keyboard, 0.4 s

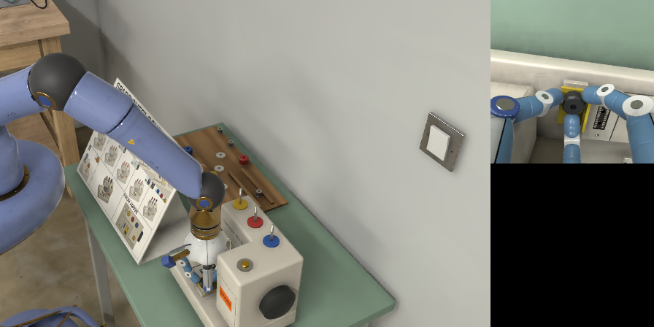R -47 951 825, 0 100 0, -14 0 99, 25, tips 0 -20 146, 19 10 146, -18 10 146. Base. Camera 1037, 2 61 79, 100 -4 0

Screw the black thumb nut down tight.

> e1 x23 thumb 0 21 -11 index -25 -14 -18 middle 25 -14 -19
